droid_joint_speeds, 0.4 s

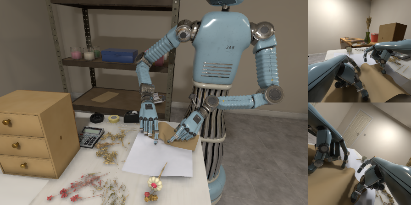R joints -17 51 -11 112 31 -20 14, 412 -295 24, 15 4 -99, 95 25 16, 46, tips 17 41 127, 25 138 128, 7 69 81, -9 63 72, -20 61 62. L joints 31 18 -76 98 -20 -43 109, 373 -199 15, -16 -63 -76, -96 26 -1, 48, tips 16 -39 127, 16 -138 127, 7 -69 81, -9 -62 71, -21 -60 63. Torso joints 411. Camera 1050 -206 493, -90 -12 -42, -15 99 3

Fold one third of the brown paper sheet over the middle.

[0.01, 0.19, -0.03, -0.04, 0.15, 0.01, 0.03, 0.58, 0.000, 0.000, 0.000, 0.000, 0.000, 0.000, 0.000, 0.000, 0.000, 0.000, 0.000, 0.000, 0.000, 0.000, 0.000, 0.00, 0.00, 0.00, 0.00, 0.00, 0.00, 0.00, 0.55, 0.000, 0.000, 0.000, 0.000, 0.000, 0.000, 0.000, 0.000, 0.000, 0.000, 0.000, 0.000, 0.000, 0.000, 0.000, 0.000]
